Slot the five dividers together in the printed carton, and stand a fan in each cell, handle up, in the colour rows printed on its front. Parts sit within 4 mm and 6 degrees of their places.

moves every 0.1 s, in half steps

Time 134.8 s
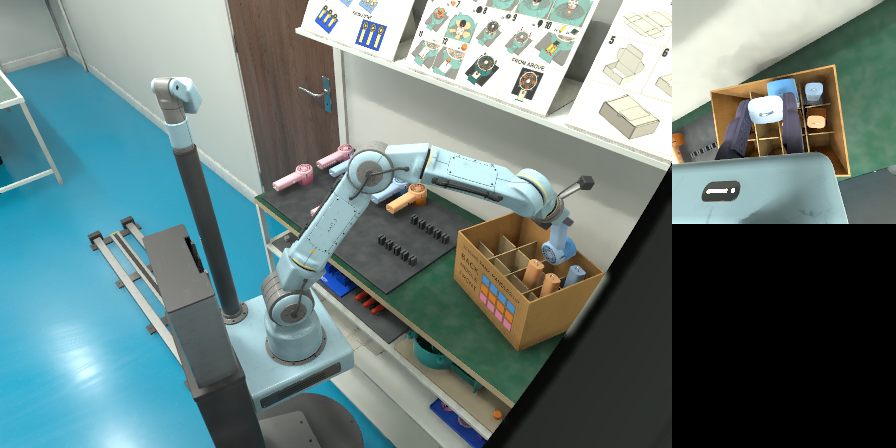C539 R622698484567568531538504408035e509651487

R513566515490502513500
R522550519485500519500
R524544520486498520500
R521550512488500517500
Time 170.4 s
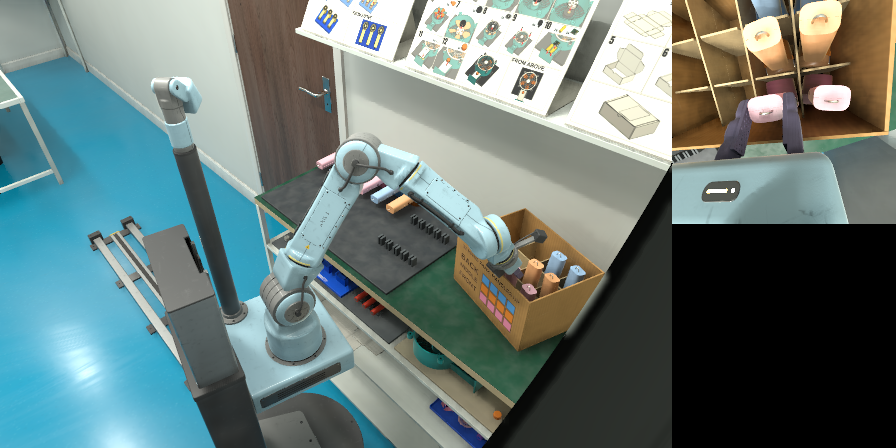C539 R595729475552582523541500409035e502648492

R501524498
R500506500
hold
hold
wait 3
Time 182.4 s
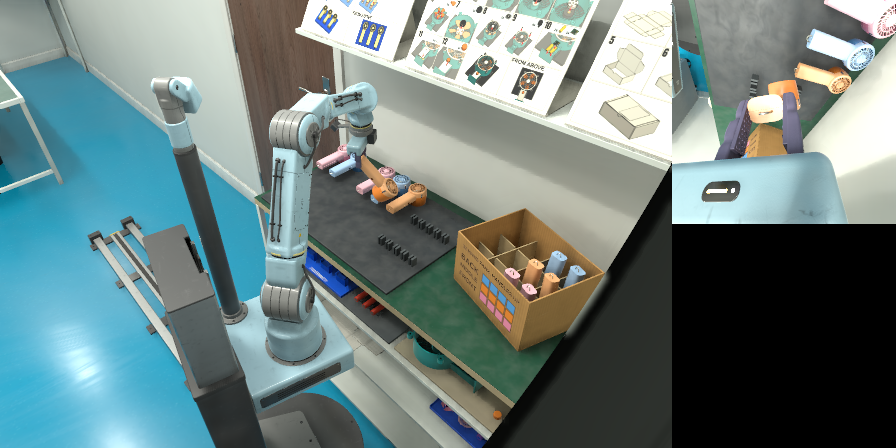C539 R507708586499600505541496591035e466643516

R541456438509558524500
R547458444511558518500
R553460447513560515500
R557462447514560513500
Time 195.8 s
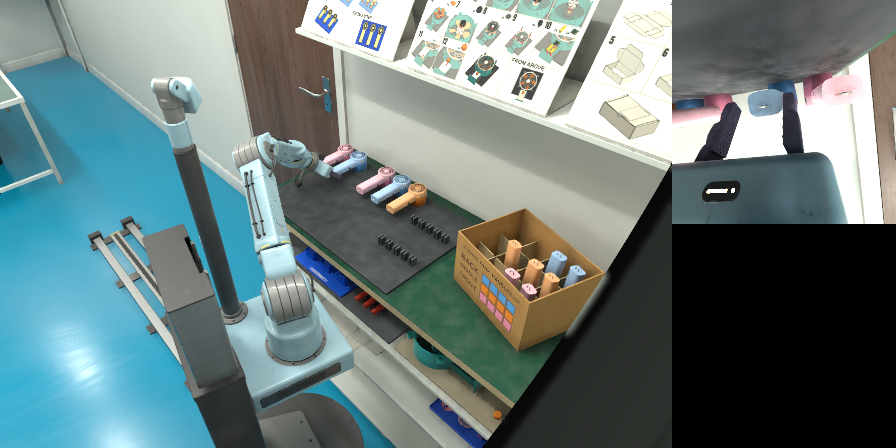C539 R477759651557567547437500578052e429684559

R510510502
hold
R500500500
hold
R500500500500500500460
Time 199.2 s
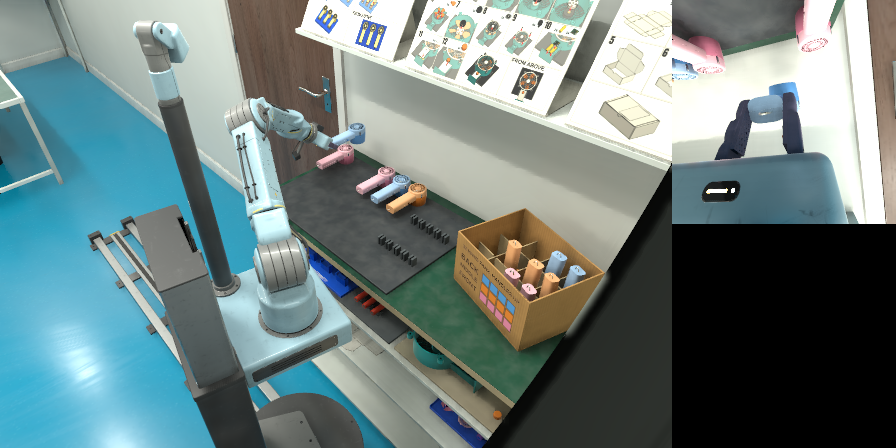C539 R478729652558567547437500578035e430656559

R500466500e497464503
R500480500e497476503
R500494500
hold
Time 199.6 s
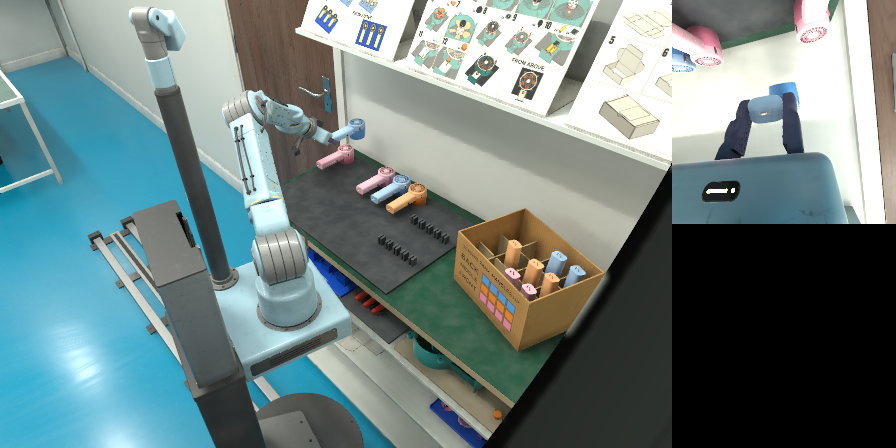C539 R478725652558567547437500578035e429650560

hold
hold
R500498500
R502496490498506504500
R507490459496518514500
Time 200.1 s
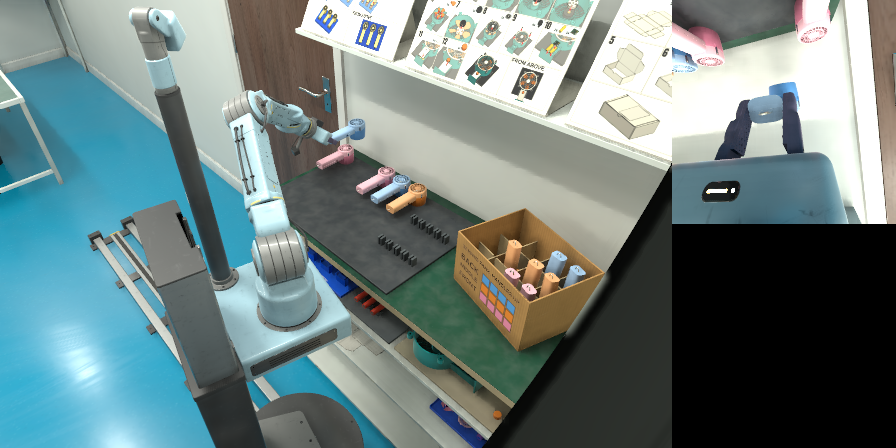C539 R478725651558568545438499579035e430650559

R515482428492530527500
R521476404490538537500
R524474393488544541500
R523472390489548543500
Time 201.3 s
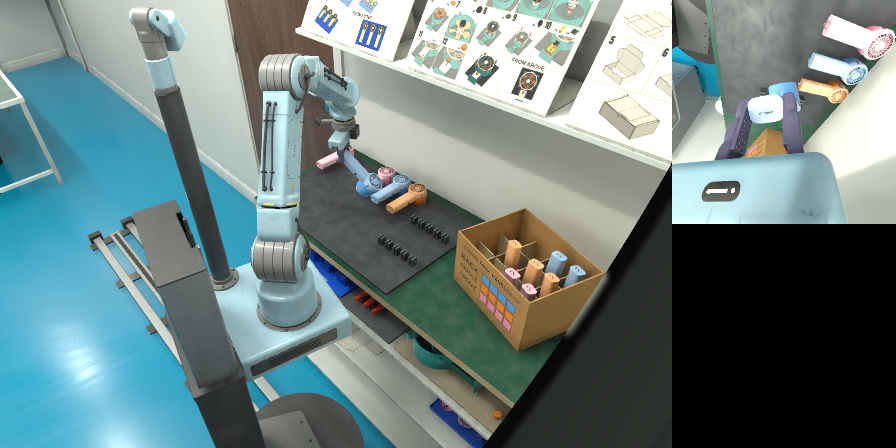C539 R494706590498600505543497590035e464613525

R547456444512558527500
R556458449515558524500
R566458451517560521500
R577460451519560517500
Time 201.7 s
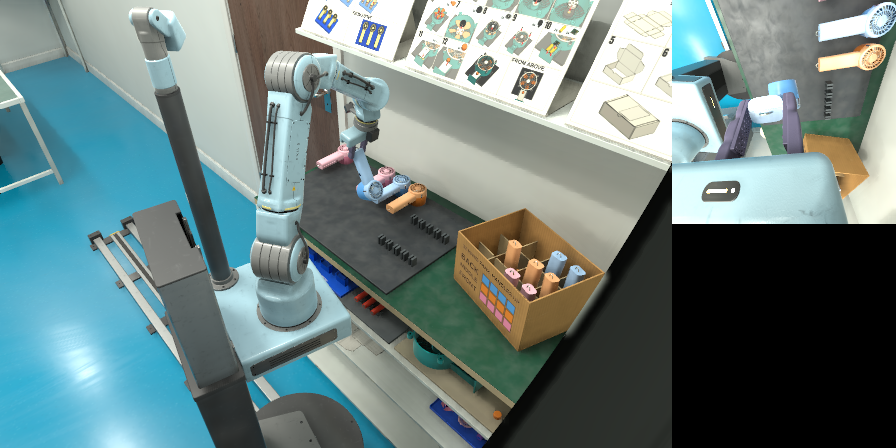C539 R506696579484597521579500562035e469608513

R584464450520560514500
R591468449522560510500
R601472447523560508500
R611474445524558506500
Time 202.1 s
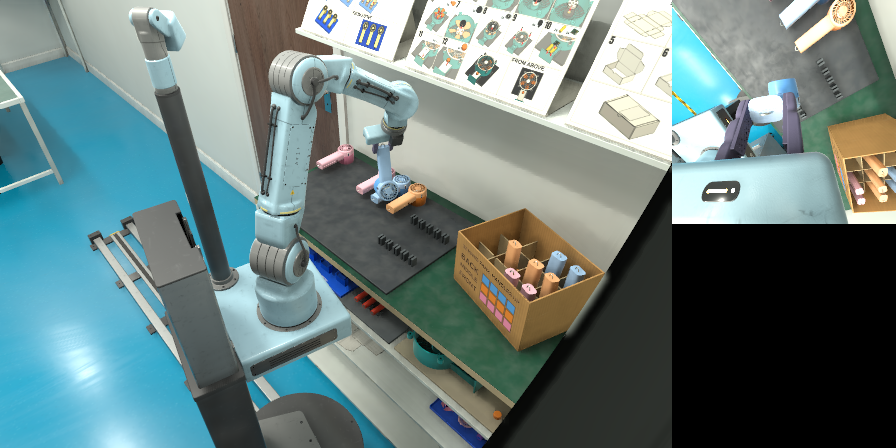C539 R526689568490590543598501520035e473605504

R617476441523558502500
R617480436521556498500
R614484428519554497500
R607488423518552495500
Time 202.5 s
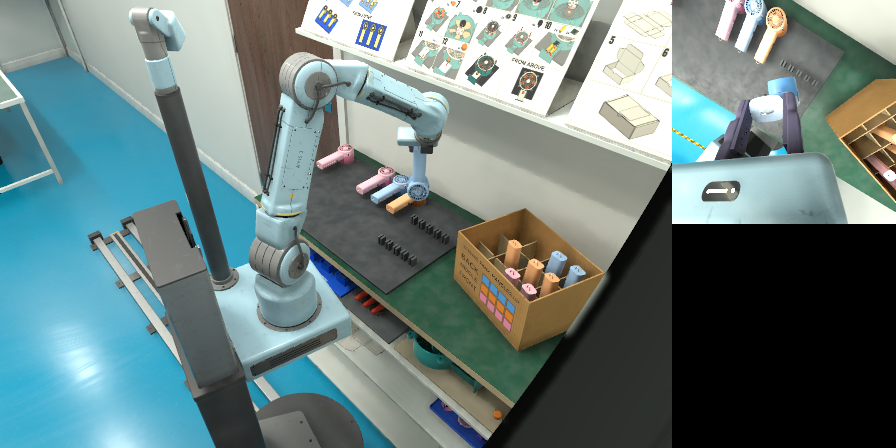C539 R552685554511582556597502477035e479605499

R605490418517550492500
R605494414514548493500
R606498412514546493500
R604500411513546491500
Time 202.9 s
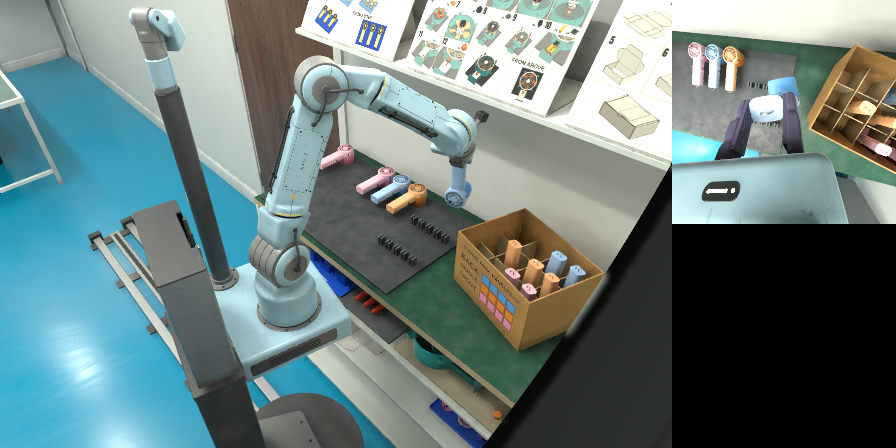C539 R576683534537574557582503443035e486607497

R598502410511544490500
R598502408511544490500
R602504406511544490500
R596502409509540491500
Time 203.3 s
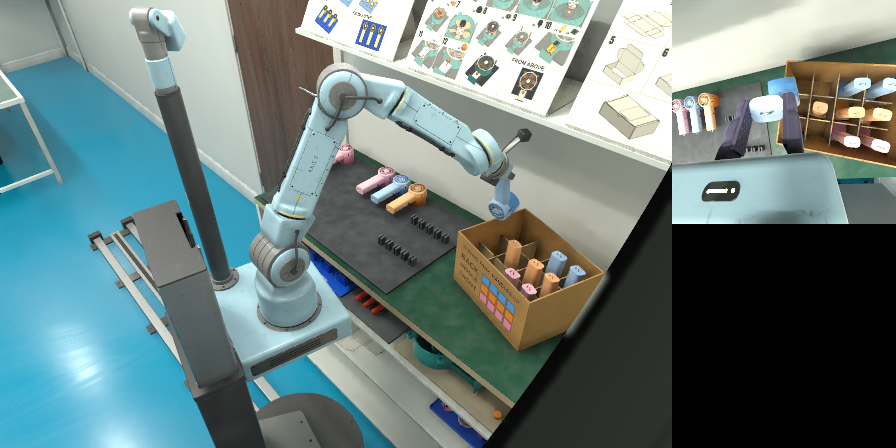C539 R598684514560565547559504419035e496611496

R585502418509536491500e550528507
R566502436508530493500
R544502456504520495500
R520498480502508496500
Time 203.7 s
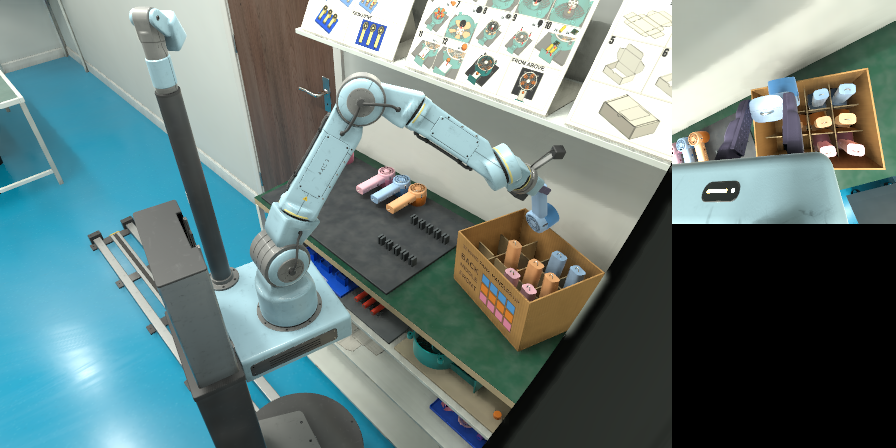C539 R612684499572560535539507408035e505616496

hold
R500500504
R501500503500500500500
hold
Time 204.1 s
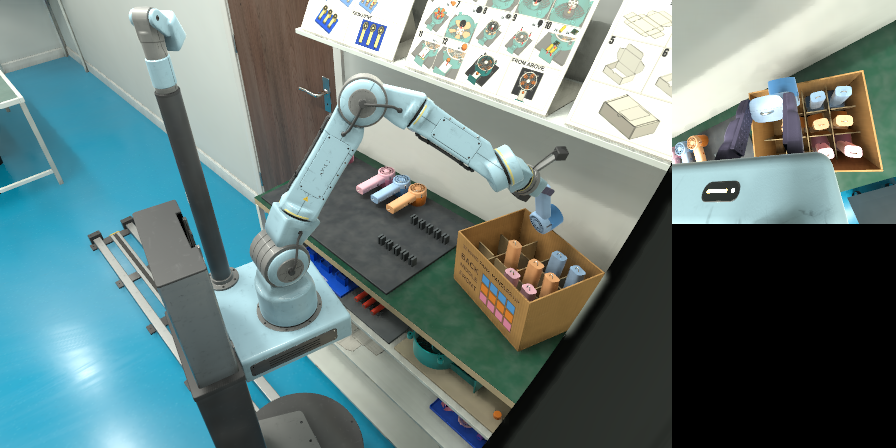C539 R613684498573559535539507408035e505616497

hold
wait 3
R501500503
hold
hold
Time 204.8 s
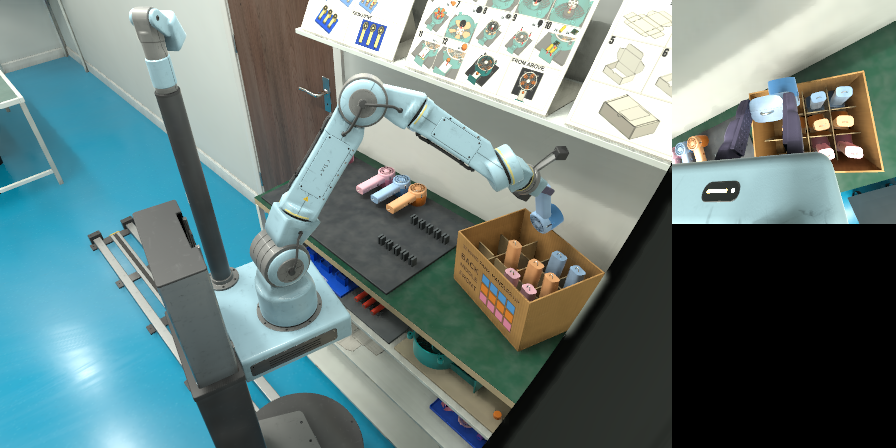C539 R613684499573559535539507408035e505617497

hold
R500486500497500507500
R499476502494500513500
R497492501497500512500
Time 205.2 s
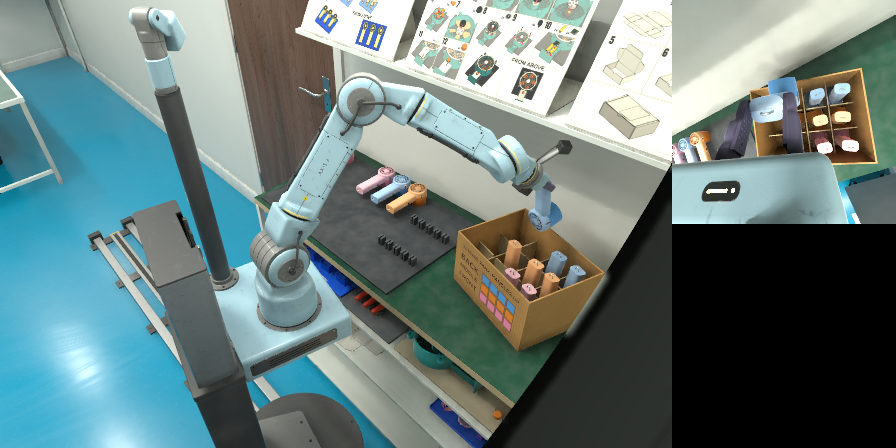C539 R613681499570564533538506408035e505616497

R500516500499500508500
R501516498
hold
R498500499500500500500
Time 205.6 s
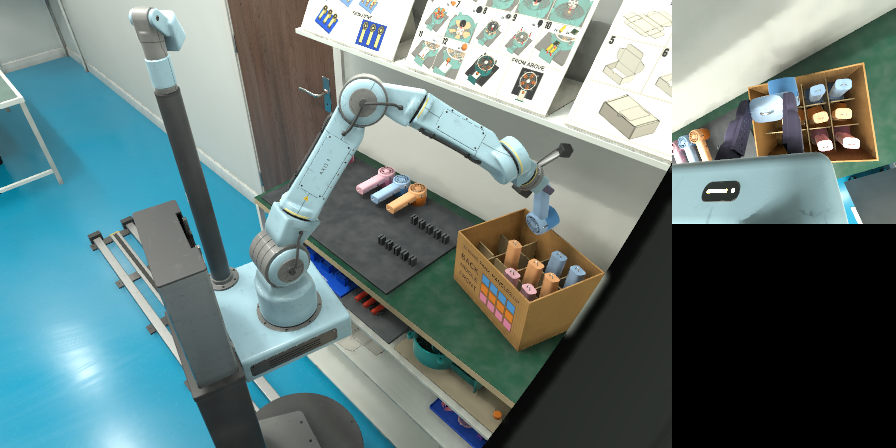C539 R613683499567566533538507408035e506617498

hold
hold
hold
R502532505498500504500
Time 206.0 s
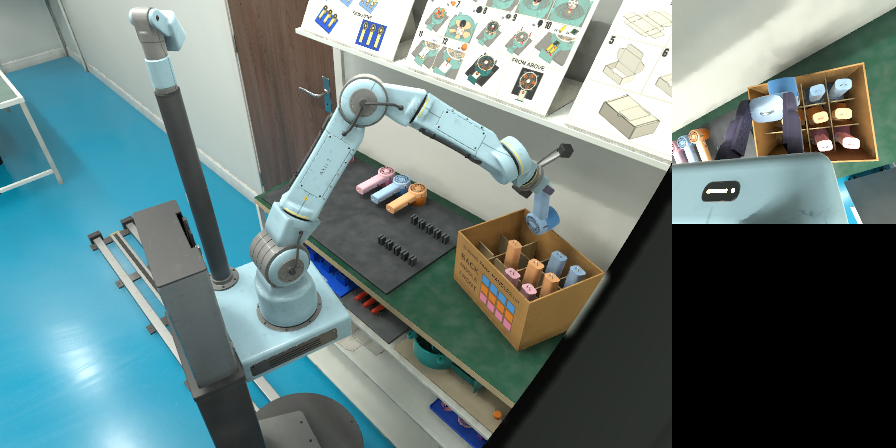C539 R613684499567567533538507408035e506617498

R505566509496500505500
R509584509496500505500
R510582507495500506500
R517564512490500513500
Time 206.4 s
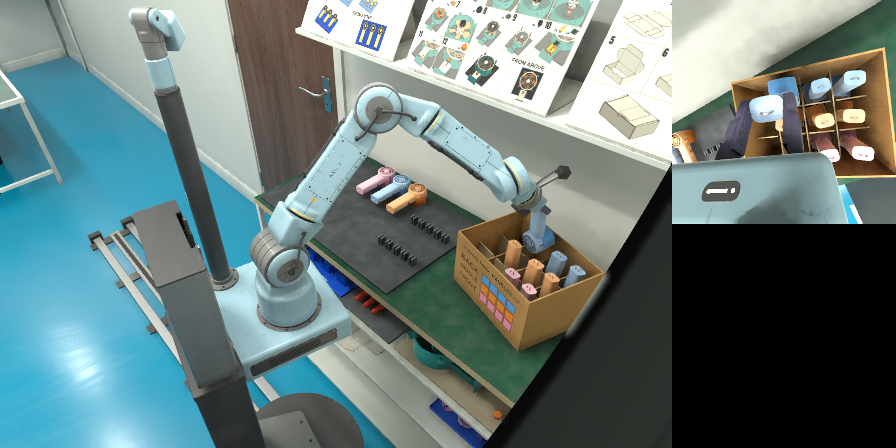C539 R615702501563572530538505408035e513623501

R522548519485500519500
R522544519485500519500
R520548514488502517500
R514558508492502512500
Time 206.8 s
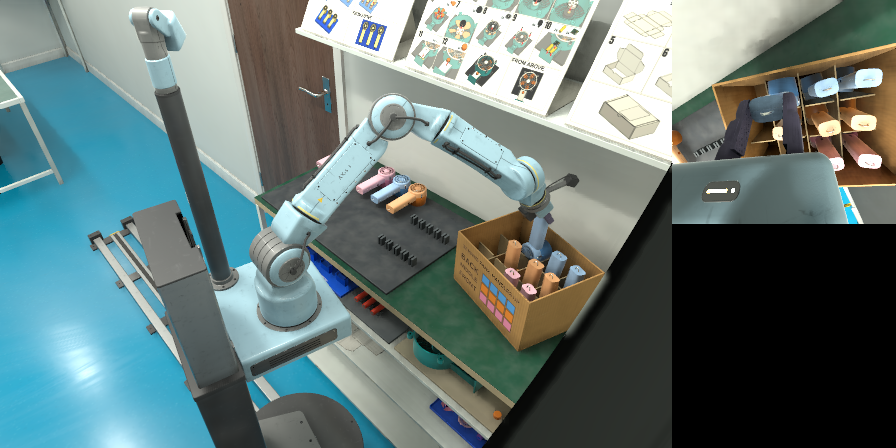C539 R620712504553582521537500407035e521634509

R508566506495502506500
R505562504497506503500
R501554503497508501500
R498548504498508499500
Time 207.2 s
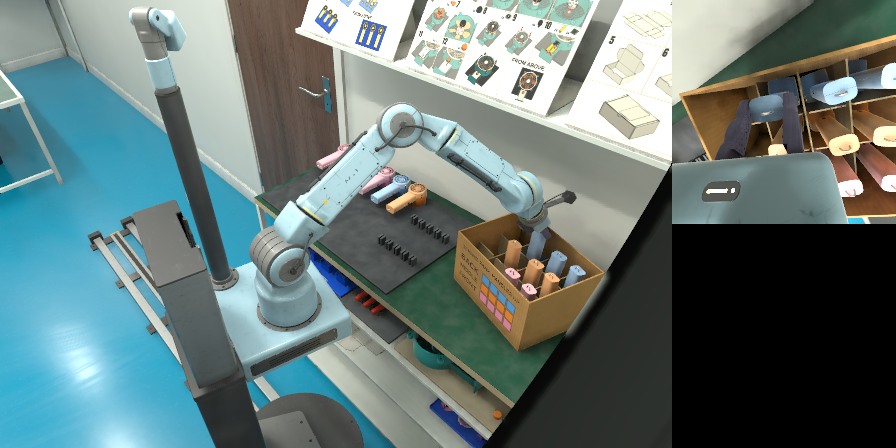C539 R621726505552584517532499405035e525642513

R497540501498508499500
R497526501498506499500
hold
hold
hold
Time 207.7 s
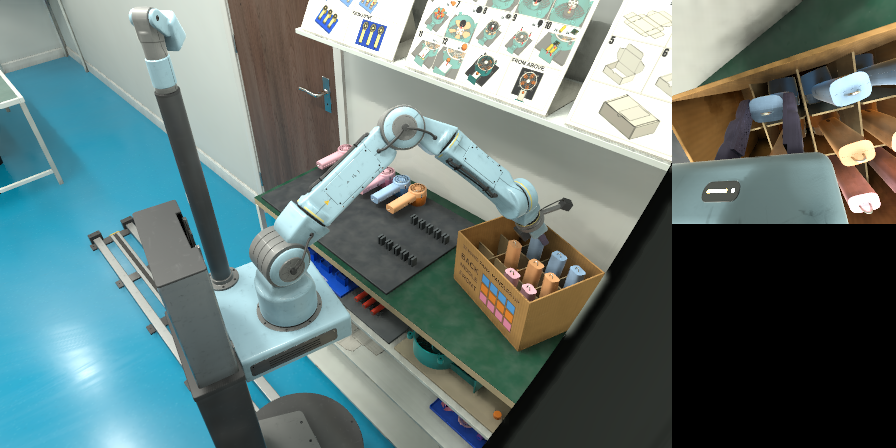C539 R621730505553584514529498404035e526644515

R496500500500508500500
R493502501500516500500
hold
R499502502500504500500
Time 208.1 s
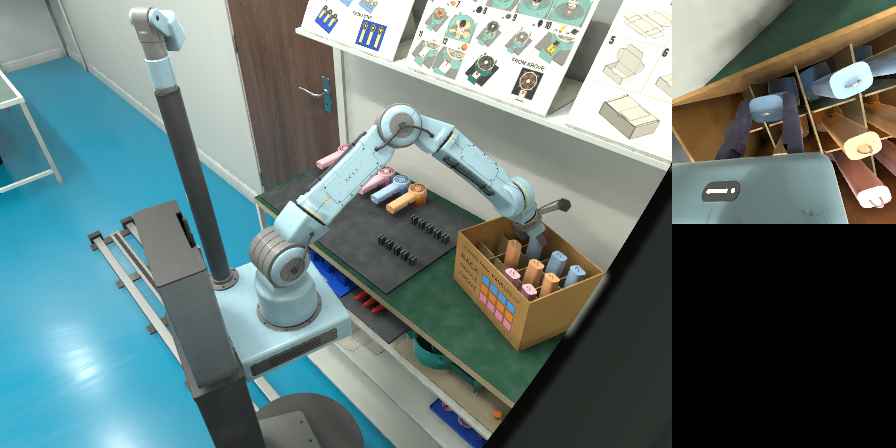C539 R620730505554584510522497403035e525645518

R499504502
R499506502
hold
hold
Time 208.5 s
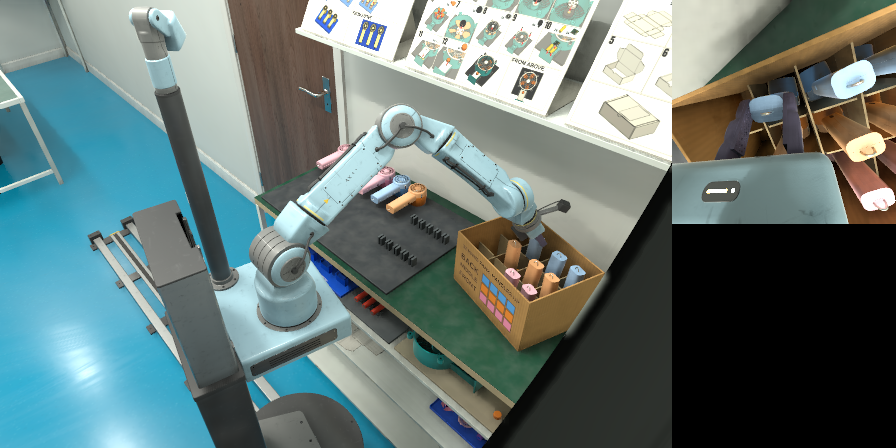C539 R620731505554584510522497402035e525645518

hold
R500502500500500500515
R500502500500500500506
R500500500
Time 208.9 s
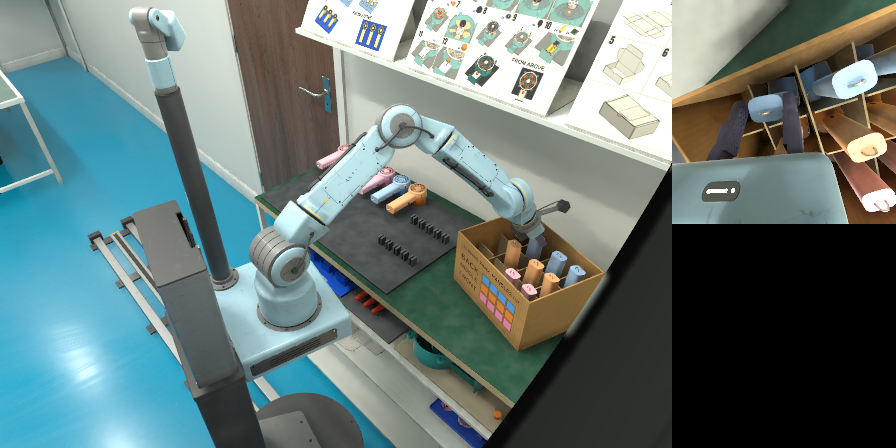C539 R620731505554584509522497402041e525645518

hold
hold
hold
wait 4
R493484497
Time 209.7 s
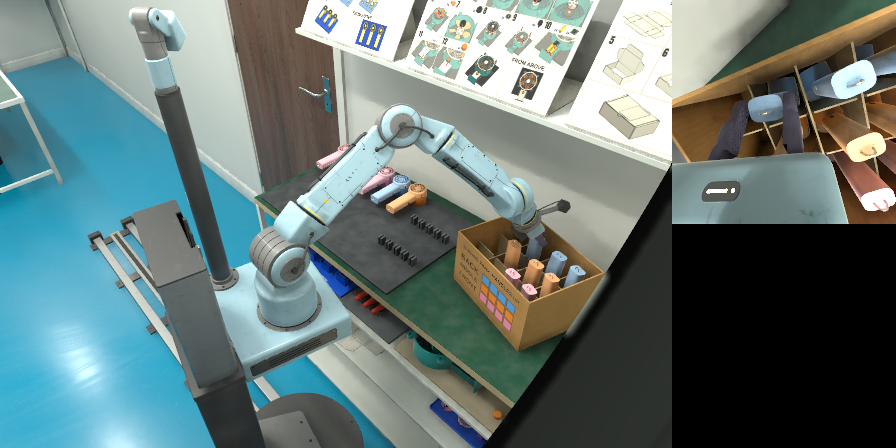C539 R620731505554584510522497402041e525645518

R484464497500498500500
R472446509498492504500
R460442526494482508500
R438464555488466517500
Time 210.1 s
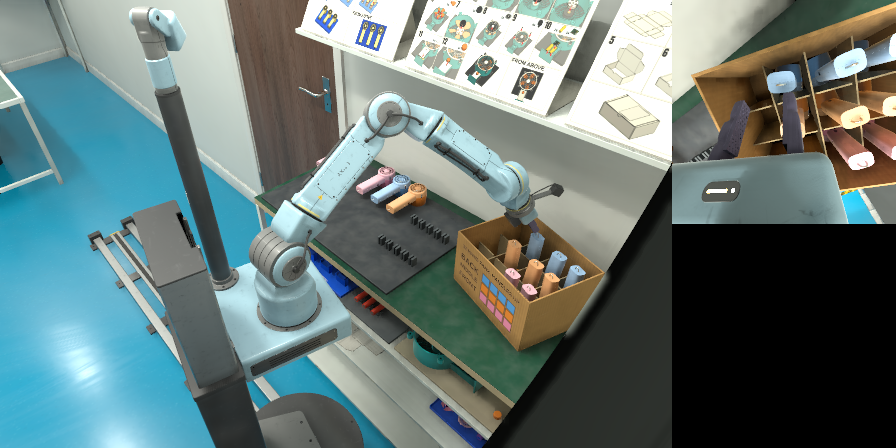C539 R612720509549586513532495405041e519637518

R418490579484450521500
R409502590481444522500
R403502592479442523500
R407502590479442523500
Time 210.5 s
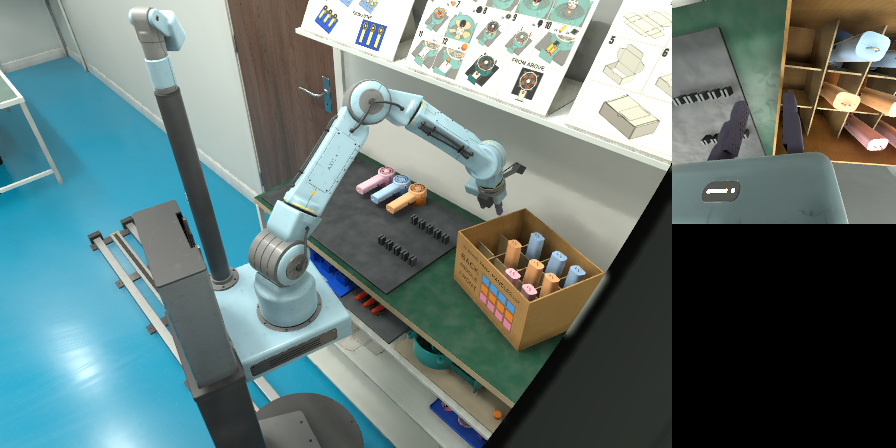C539 R592720529528595515569491428041e508631524

R407504590479442521500
R402502590478440519500
R399502593479440517500
R404506595480440515500
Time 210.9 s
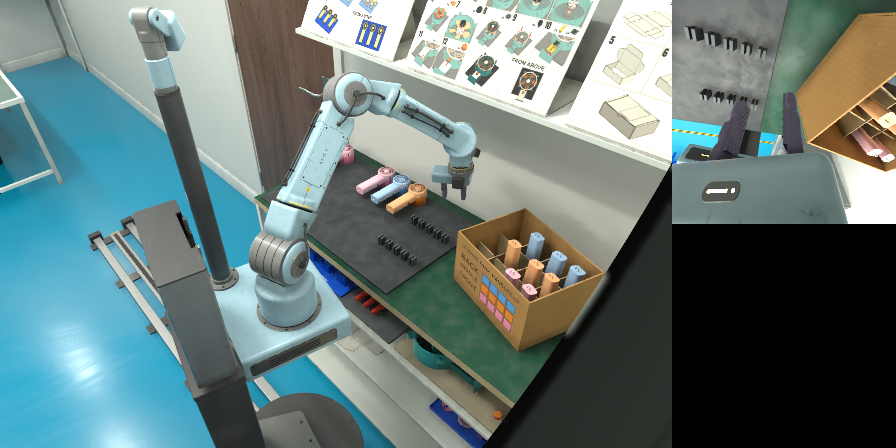C539 R571720548510599509594494467041e497629531

R408508597480440511500
R407508599480440506500
R405508598481440503500
R406512591484442502500
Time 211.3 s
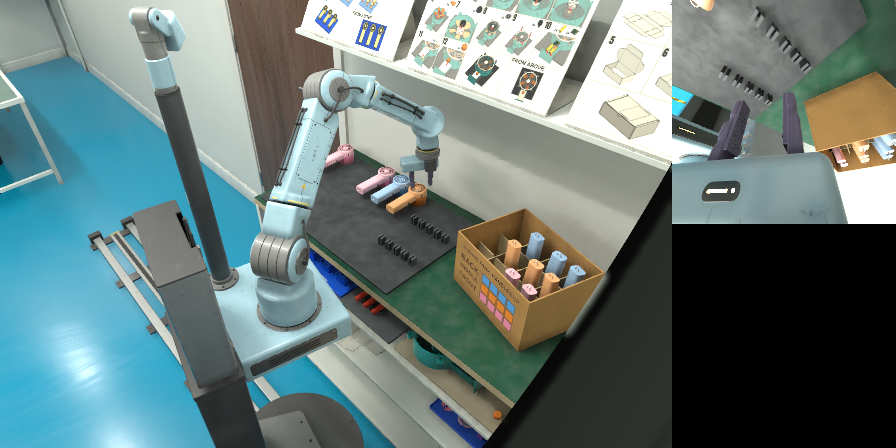C539 R550722570505600497599496513041e486630539

R407514590485442500500
R413514590485440495500
R415516591487440494500
R413520590487442494500
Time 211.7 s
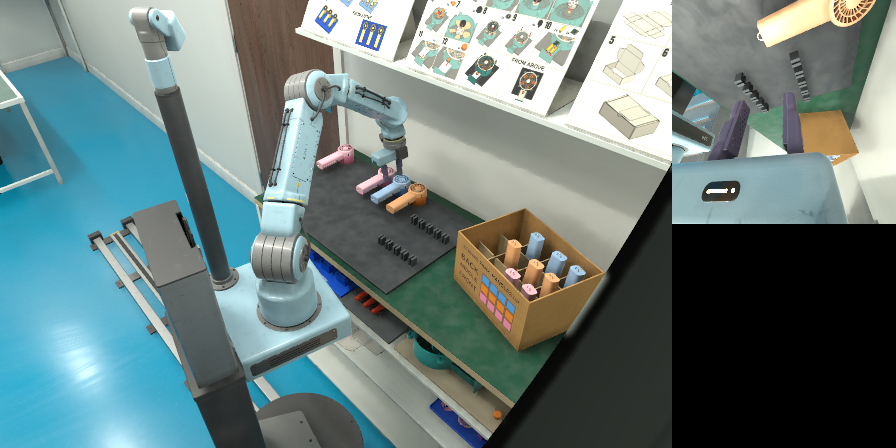C539 R533725587510599490586497552041e474633547

R411522589488442492500
R411522594491440491500
R415522591493440490500
R418524590494442489500
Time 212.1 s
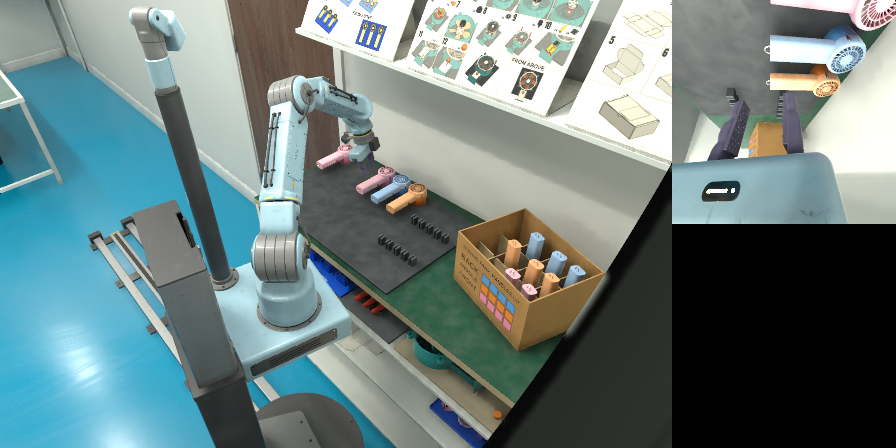C539 R512730610523597490549497587041e462640555

R414526593497444488500
R413528595497444488500
R413530595499442488500
R413530595499440488500
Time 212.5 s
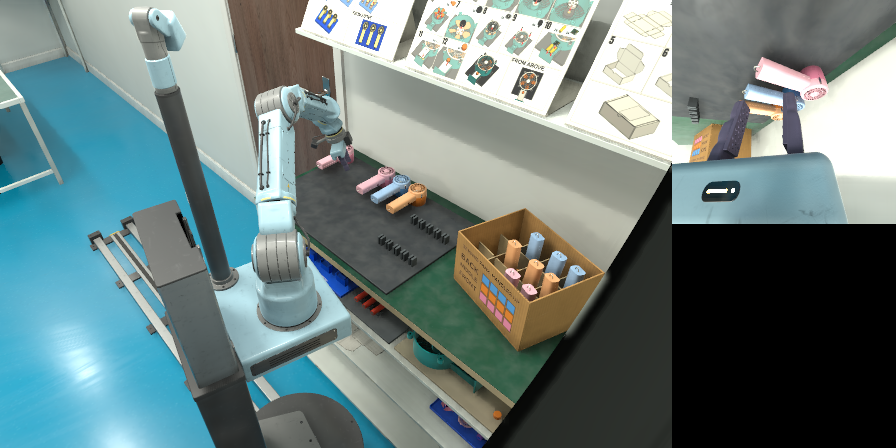C539 R492737631534594501506497600041e450649562

R412530592500442489500
R413532595501442487500
R414534593501442487500
R418532590502444490500
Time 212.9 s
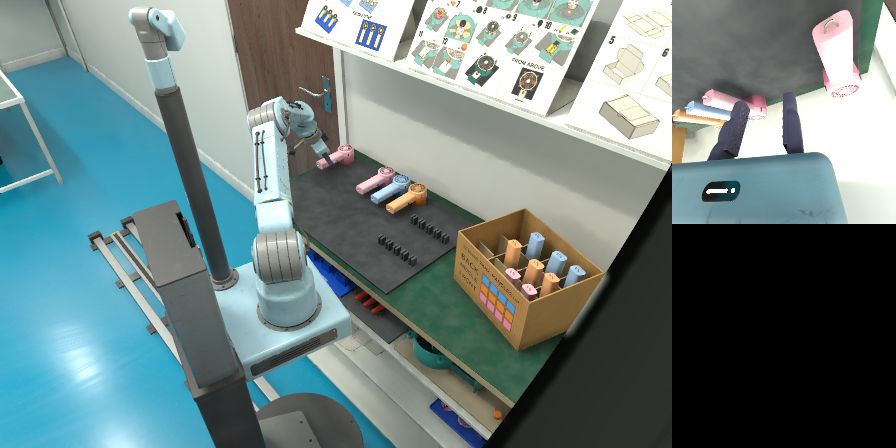C539 R473744651539591517462499592041e442663568

R422530585504448491500
R438526569503460493500
R456520548502472495500
R480508524502484496500
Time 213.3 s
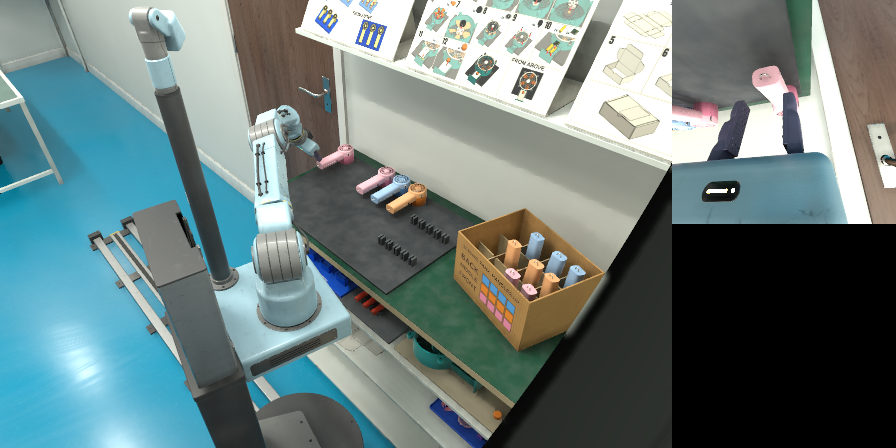C539 R461749665537588529438500579041e439678572

hold
hold
hold
hold
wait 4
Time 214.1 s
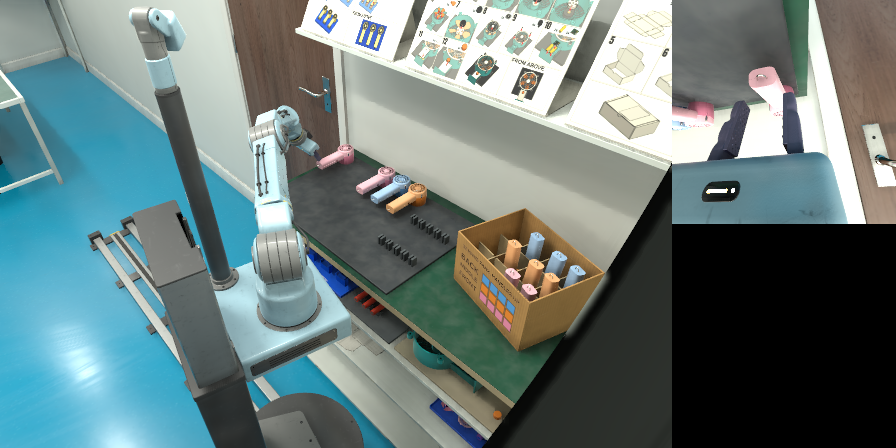C539 R461749665537588529437500578041e439678572

R504512500509500489511
R510524502519500478500
R509528504524500471500
R511530505525500469500
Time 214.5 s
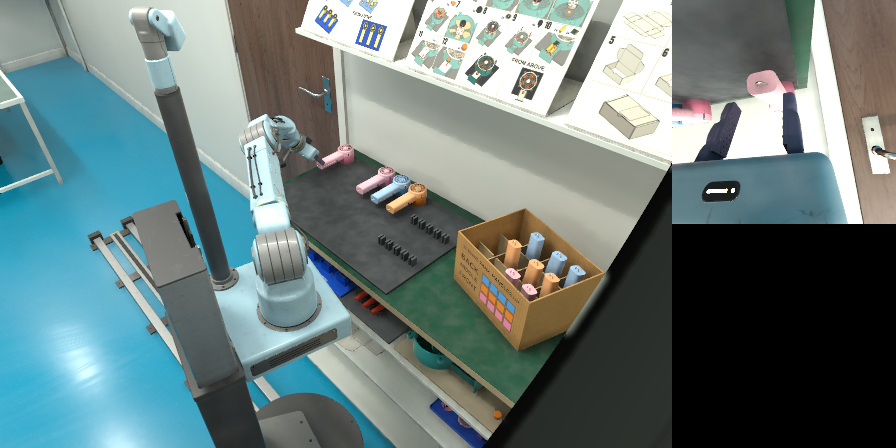C539 R462753665549578539437500578052e431679571

R509528504520500474500
R511522505515500481500
R515520505509500489500
R515516505504500495500
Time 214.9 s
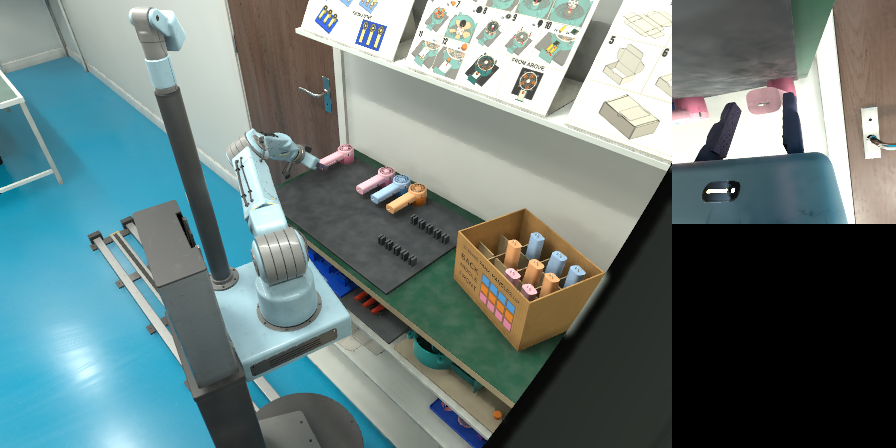C539 R465758666559565548437500578052e423687570

R510510502
R504502500
hold
hold
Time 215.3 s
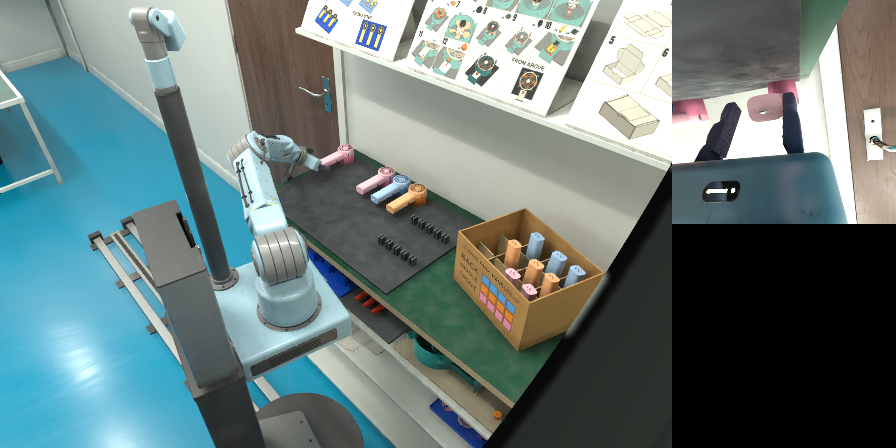C539 R466759667559565548437500578052e423689571

R500500500500500500460
R500500500500500500460
R500500500500500500460
R500500500500500500460
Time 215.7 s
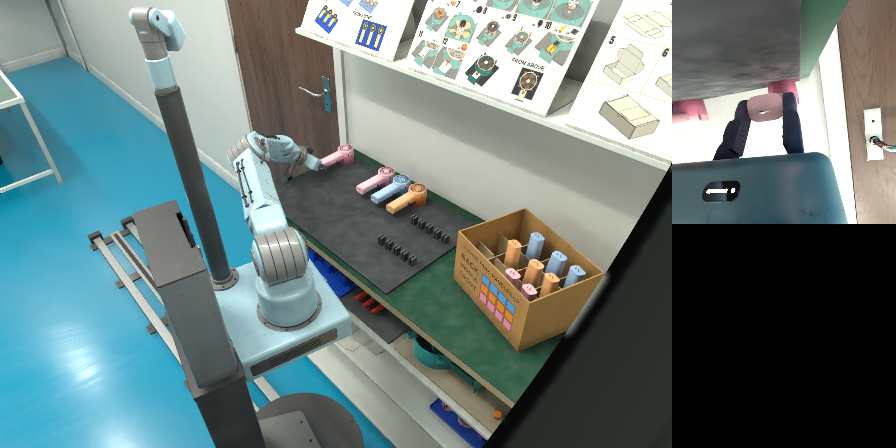C539 R466759667559565548437500578036e423689571

R500500500500500500490
R500500500500500500490
R500500500500500500490
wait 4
R499462502494500508500
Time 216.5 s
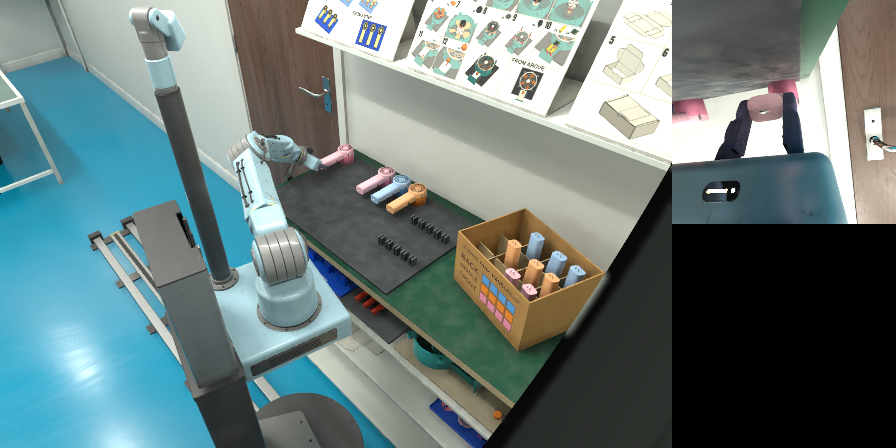C539 R466759667559565547437500578035e423689571

R501422503486502516500
R507394499484502521500
R510388487481506527500
R516392455483518534500
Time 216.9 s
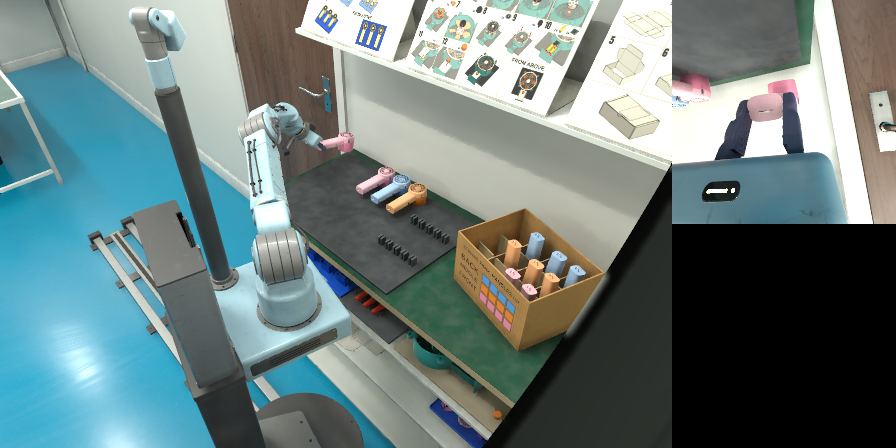C539 R468736664547580536441499581035e434671570

R522406422485534537500
R523432396487544538500
R522454383490550537500
R523460376492554536500
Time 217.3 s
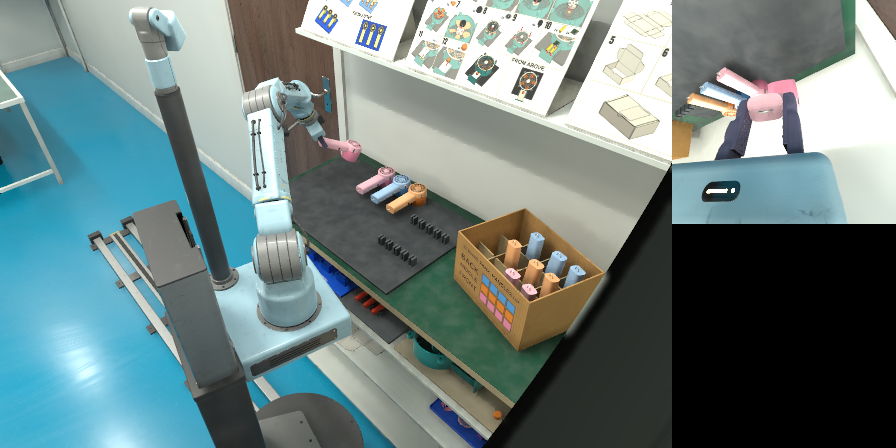C539 R473722641531594516473492596035e442647560

R524460379492556536500
R529460382495558535500
R536460387496558533500
R538458388499558532500
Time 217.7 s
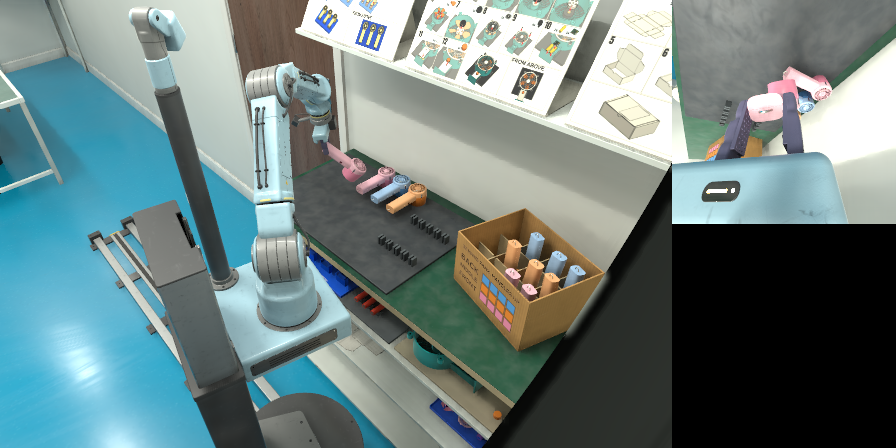C539 R479713616509599505518493598035e450628546

R539460395501558531500
R542460407506558527500
R547458416509560524500
R551454420511562520500
